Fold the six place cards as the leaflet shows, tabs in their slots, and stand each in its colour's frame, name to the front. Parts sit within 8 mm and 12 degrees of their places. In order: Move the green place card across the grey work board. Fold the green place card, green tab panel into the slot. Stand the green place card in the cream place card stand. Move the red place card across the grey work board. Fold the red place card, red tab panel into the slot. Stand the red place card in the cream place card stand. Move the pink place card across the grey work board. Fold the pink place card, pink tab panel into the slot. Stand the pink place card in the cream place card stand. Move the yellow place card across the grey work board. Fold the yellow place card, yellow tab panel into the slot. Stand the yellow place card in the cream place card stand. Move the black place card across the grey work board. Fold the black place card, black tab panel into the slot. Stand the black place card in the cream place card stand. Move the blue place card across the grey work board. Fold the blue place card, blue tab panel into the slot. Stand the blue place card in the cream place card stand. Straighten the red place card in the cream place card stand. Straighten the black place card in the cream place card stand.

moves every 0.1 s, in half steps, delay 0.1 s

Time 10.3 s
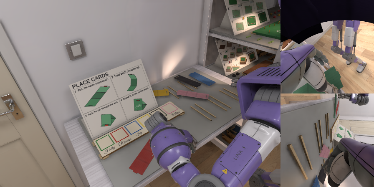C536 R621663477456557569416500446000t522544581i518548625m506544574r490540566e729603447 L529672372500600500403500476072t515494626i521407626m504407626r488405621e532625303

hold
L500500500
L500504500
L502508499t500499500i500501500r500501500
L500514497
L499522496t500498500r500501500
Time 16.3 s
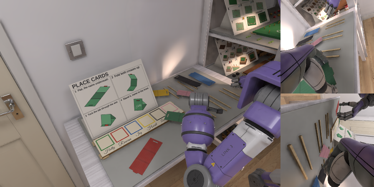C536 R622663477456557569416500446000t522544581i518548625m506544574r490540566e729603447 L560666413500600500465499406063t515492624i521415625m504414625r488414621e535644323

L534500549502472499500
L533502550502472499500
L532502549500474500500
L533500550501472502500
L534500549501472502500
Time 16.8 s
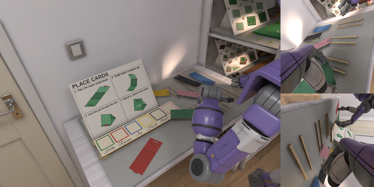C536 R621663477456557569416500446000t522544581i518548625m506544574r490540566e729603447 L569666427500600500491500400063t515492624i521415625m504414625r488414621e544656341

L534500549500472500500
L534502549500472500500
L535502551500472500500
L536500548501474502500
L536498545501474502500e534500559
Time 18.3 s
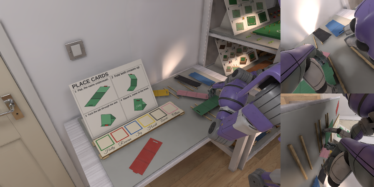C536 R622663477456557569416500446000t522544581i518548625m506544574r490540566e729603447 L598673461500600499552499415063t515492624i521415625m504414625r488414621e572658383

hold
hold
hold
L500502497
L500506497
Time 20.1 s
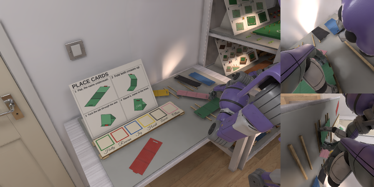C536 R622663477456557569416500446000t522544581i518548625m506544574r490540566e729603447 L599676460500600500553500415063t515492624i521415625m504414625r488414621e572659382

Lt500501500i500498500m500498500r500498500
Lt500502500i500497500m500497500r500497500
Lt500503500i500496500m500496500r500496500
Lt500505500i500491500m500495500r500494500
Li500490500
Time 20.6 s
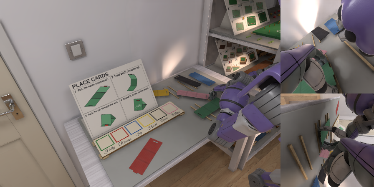C536 R622663477456557569416500446000t522544581i518548625m506544574r490540566e729603447 L599676459500600500553500415068t515496624i521414625m504411625r488411621e572659382

Li500490500
Li500494500
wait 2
Li499500500
Li500501500
hold
L498502501i500502500
L498500501
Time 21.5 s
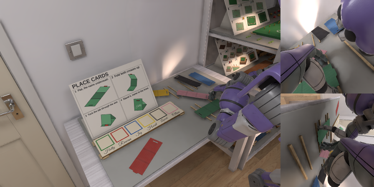C536 R622663477456557569416500446000t522544581i518548625m506544574r490540566e729603447 L599676459500600500553500415079t515500624i521404625m504408625r488407621e572659382

L497492500i499503500
L499480498
L502472499i500502500
L500472500
L500478500
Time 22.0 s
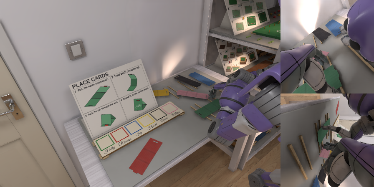C536 R621663477456557569416500446000t522544581i518548625m506544574r490540566e729603447 L599672459500600499553499415077t515500624i521407625m504408625r488406621e572658384

L500486500
L500492500
hold
hold
hold
L498498501500504500500i500499500m500499500
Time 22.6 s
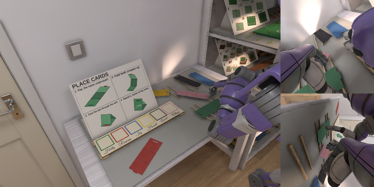C536 R621663477456557569416500446000t522544581i518548625m506544574r490540566e729603447 L599669459500600499553499415077t515500624i521407625m504408625r488406621e572657385

L497492500500508500500t500501500i500498500m500498500r500499500
L494482499497516500500
L492476499497524500500t500502500i500498500m500498500r500498500e472488509
L489470498497528500500m500498500r500498500
L487466499496530498500t500502500i500498500r500498500e458478513
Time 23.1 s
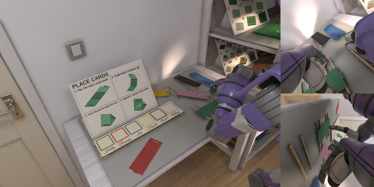C536 R622663477456557569416500446000t522544581i518548625m506544574r490540566e729603447 L598667459500600498545498411080t515500624i521406625m504406625r488406622e569656386

L487466499496530498500t500502500m500498500r500498500e448470517
L486466498494530499500i500498500m500498500r500498500e445464516
R499500498 L486468498494530499500t500502500i500498500m500498500r500498500e446462513
R498502497 L484468499496530498500m500498500r500498500e446460511
R495502486503498500500 L486470498496530498500t500502500i500498500m500498500r500498500e448460509
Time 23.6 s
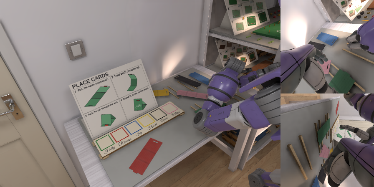C536 R621663477456557569416500446000t522544581i518548625m506544574r490540566e729603446 L594657458500600494515494401086t515504624i521402625m504403625r488402622e555647390

R491502477503496500500 L489474498494530499500m500498500r500498500e451458507
R487504468503496500500 L491482497496530501500t500502500m500498500r500498500e455460505
R485502464504494502500 L491490497496532501500i500499500m500498500r500498500e458462503
R485502461506494501500 L493496497494530502500i500499500
R484502460506494501500 L496496498494530502500t500501500i500498500m500498500r500498500
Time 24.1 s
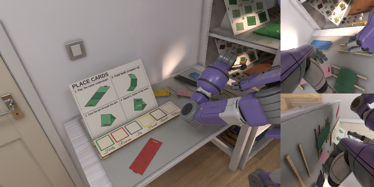C536 R619664471453555569418501443000t522544581i518548625m506544574r490540566e728607445 L591651457497599490486490401092t515507624i521400625m504400625r488399622e542637392

R485504457506494501500 L496498498494530502500t500501500
R485504457506494501500 L496498498495532503500t500502500i500499500
R484502460503494500500 L496498498495530503500i500499500m500499500r500499500
R480502460503494500500 L495498496494530502500t500501500m500498500r500498500
R471504462506494501500 L495498496494530502500t500501500i500499500
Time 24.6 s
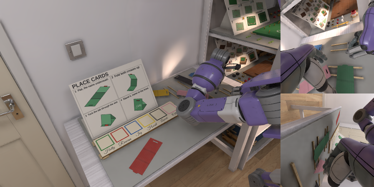C536 R614665460449551569421503439000t522544581i518548625m506544574r490540566e728614443 L590650457491599487459484410096t515509624i521397625m504398625r487397622e539633393

R463506465507494503500 L495498496497530502500t500501500i500499500m500498500r500498500
R455510463507492503500 L493500497497532502500
R448514463507492503500 L495500496494532502500t500502499i500499499m500498500r500499500
R447516466507492503500 L495500496494530502500r500499500
R451516471506492501500 L496500498495528503500i500497499r500499500
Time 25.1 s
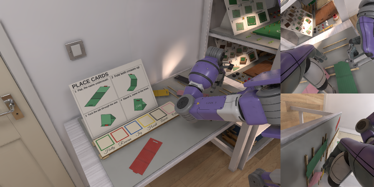C536 R603667450444546569425506435000t522544581i518548625m506544574r490540566e720630442 L588650456485598486435479427096t515511623i521397625m504395625r487395622e538630394

R451514471506492501500 L494500499495528503500m500499500r500499500
R453514474506494501500 L496500498495526503500
R464516484504496502500 L496500498497520502500
R478518493503498500500 L499500498498510501500
R486520498 L500500500500504500500
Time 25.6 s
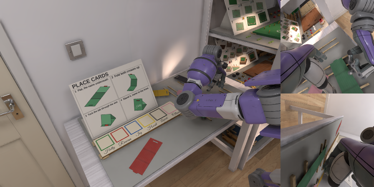C536 R590671443439542568428508431000t522544581i518548625m506544574r490540566e709643440 L587650455478597486420474446096t515512623i521394624m504394625r487393622e538627396

R488520501 L500500500
R491514501
R495510503
hold
hold
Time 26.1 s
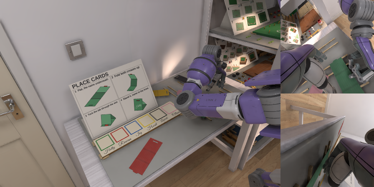C536 R588675443439541568429509431000t522544581i518548625m506544574r490540566e706645439 L587650455478597486419474447096t515512623i521394624m504394625r487393622e538627396

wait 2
R501500502
R501504502
R501506502
R502506503
R502506503
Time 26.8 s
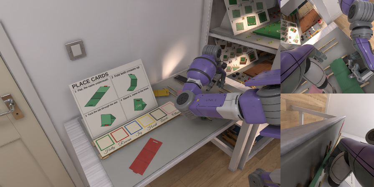C536 R588676443439541568429509431000t522544581i518548625m506544574r490540566e706645439 L587650455478597486419474447096t515512623i521394624m504394625r487393622e538627396

R501506502
R498506501
R498506501
Ri499500500
R500506503
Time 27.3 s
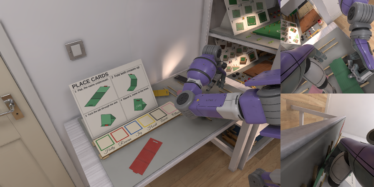C536 R588677444439541568429509431000t522544581i518548624m506544574r490540566e706646439 L587650455478597486419474447096t515512623i521394624m504394625r487393622e538627396

R500506503
R501506502
R501508502
hold
R500506500
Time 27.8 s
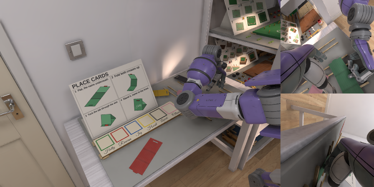C536 R588678444439541568429508430000t522544581i517548624m506544574r490540566e706646439 L587650455478597486419474447096t515512623i521394624m504394625r487393622e538627396

Ri500501500
hold
hold
Ri499503501
hold
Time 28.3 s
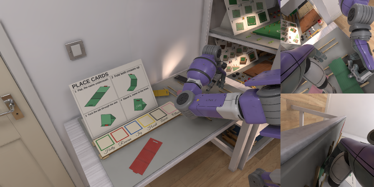C536 R588678444439541568429509431000t522544581i517546624m506544574r490540566e706646439 L587650455478597486419474447096t515512623i521394624m504394625r487393622e538627396

hold
hold
R498504501
hold
R498506501i499503501
R498508501
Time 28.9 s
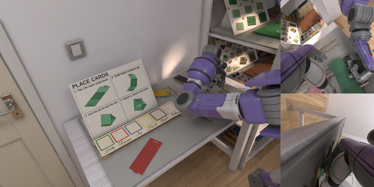C536 R588678444439541568429509431000t522544581i517547624m506544574r490540566e706646439 L587650455478597486419474447096t515512623i521394624m504394625r487393622e538627396

R498508501
Ri499504501
R498506501
hold
hold
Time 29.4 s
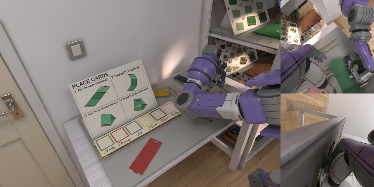C536 R588679444439541568429509431000t522544581i517547624m506544574r490540566e706646438 L587650455478597486419474447096t515512623i521394624m504394625r487393622e538627396

hold
R500506500500500500500i499506502 L503502500498500501500
R502506499 L507504500495500503500
R502506499502500503500 L515512504494500509500
R502506499503500505500i499506502 L522520507492500513500e513480525
R500506497505500507500 L526524506490500514500e511468529
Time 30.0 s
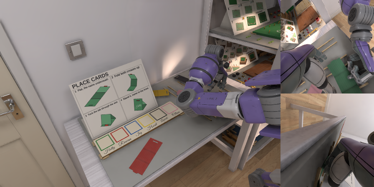C536 R588679444438538568428508431000t522544581i517547624m506544574r490540566e707647437 L589652455474595483420469448096t515512623i521394624m504394625r487393622e540626398

R500506497505500507500 L526526506490500517500e515466531
R500506497503500505500 L523528506491500516500e518474529
L516528506492500513500
L509530503494500509500
L503532500496500505500
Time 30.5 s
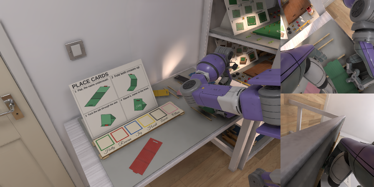C536 R588679444436533570428507431000t522544581i517548625m506544574r490540566e708649433 L594659456461588475426453452096t515512623i521394624m504394625r487393622e544619406

L500532500498500504500
L499530498
L496524498498500501500
L491518497
L488510494
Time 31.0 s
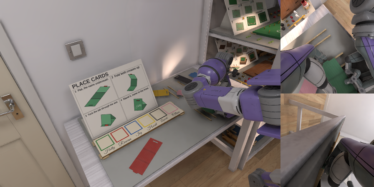C536 R588679444436533570428507431000t522544581i517548625m506544574r490540566e708649433 L594666456458587473427450453096t515512623i521394624m504394625r487393622e547622406

L486502490
L486494490
L486488490
L484486491502500499500i500503501
L484486491
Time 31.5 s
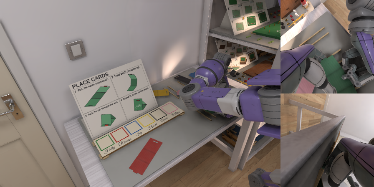C536 R588679444436533570428507431000t522544581i517548625m506544574r490540566e708648433 L591665454458587473427450452096t515512623i521392623m504394625r487393622e544623404

L486488490500500497500
R500504500 L488488489500500497500i500502501
hold
hold
L500500500500500500500
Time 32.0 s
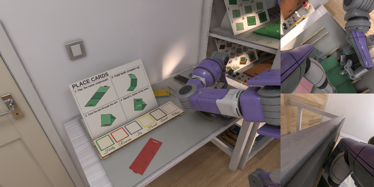C536 R588679444436533570428507431000t522544581i517548625m506544574r490540566e708648433 L588663452460588474426452452096t515512623i521395624m504394625r487393622e540622401

hold
R499504498 L497500500
L492498496500500497500
Ri499504501 L486496490502500496500
Ri499503501 L482496488504500495500
L480496489505500494500
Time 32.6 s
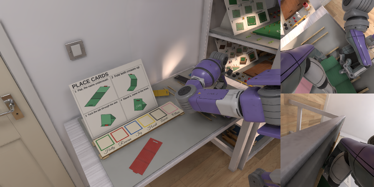C536 R588679444436533570428507431000t522544581i517549625m506544574r490540566e708648433 L587662451461589475426454451096t515512623i521395624m504394625r487393622e538622399

Ri499502501 L483498490504500492500
Ri499503501 L483502490504500492500e477500474
L482504488506500491500
Ri499502501 L481506487506500491500i499500500
Ri499503501 L483508485506500488500i500499500
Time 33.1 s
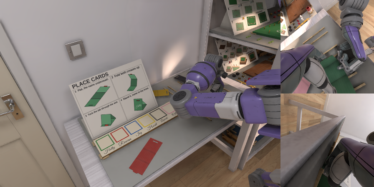C536 R588679444436533570428507431000t522544581i517548625m506544574r490540566e708648433 L582662448468593480423462449096t515512623i521395625m504394625r487393622e532623392

L482510488506500488500
Ri499502501 L482512488506500488500
L483512490508500487500
L484514491510500486500
Ri500501500 L485516493510500486500
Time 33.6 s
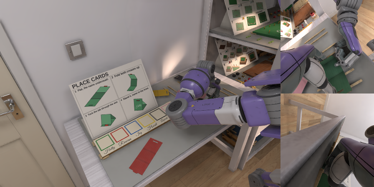C536 R588679444436533570428507431000t522544581i517548625m506544574r490540566e708648433 L578664445477596485419473447096t515512623i521395625m504394625r487393622e527627382

Ri499502501 L487516492510500486500
Ri499503501 L487514492510500486500
Ri499505501 L491514494510500486500
Ri499503501 L493516497509500484500i500498499
Ri500501500 L496514498509500484500
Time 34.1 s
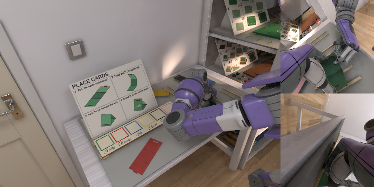C536 R588679444436533570428507431000t522544581i517548625m506544574r490540566e708648433 L575669443492600495417491446096t515512623i521395625m504394625r487393622e524631371

L496510498508500487500
L497506500506500491500
L497504500504500495500i500496499
L498502501
Ri500499500
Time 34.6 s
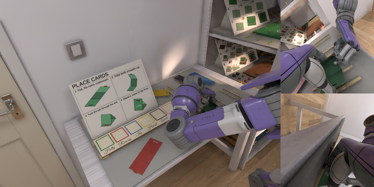C536 R588679444436533570428507431000t522544581i517548624m506544574r490540566e708648433 L575671443503600502416503446096t515512623i521396625m504394625r487393622e523633364

Li500499500
Ri500498499 Li500501500
Ri500497499
L501500502i500501500m500501500
Ri501496499 L502500503502500499500
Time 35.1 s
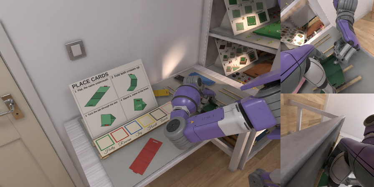C536 R588679443436533570428507431000t522544581i517547624m506544574r490540566e708648433 L575671443503600502416503446096t515512623i521396625m504393625r487393622e523633364

Ri501495498 L505498504502500496500i500497499
Ri501497498 L506496505502500496500i500495498
Ri500498499 L508494504504500495500i500495498
Ri501496498 L509490506504500495500i500497499
Ri500497499 L511488505502500496500
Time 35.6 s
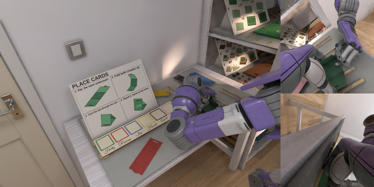C536 R587679443436533569428507431000t522544581i518546623m506544574r490540566e708649433 L576670444505600504416506446096t515513622i521396625m504394625r487393622e524634364

Ri501496498 L512486506502500496500i500498499
Ri501495498 L512488506
L513488508t500498501
Ri501495498 L516490509
Ri501493497 L518494512498500501500t501498500
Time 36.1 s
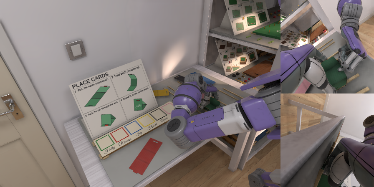C536 R587679443436533569428507431000t522544581i518545623m506544574r490540566e708649433 L579667446508600506417510446096t515513622i521398625m504394625r487393622e524634366

L519498513498500504500
L520502515496500505500t501499500
Ri501495498 L523504516496500505500t501500500
L523508516497500507500t500501499
L522512514496500508500t499502499
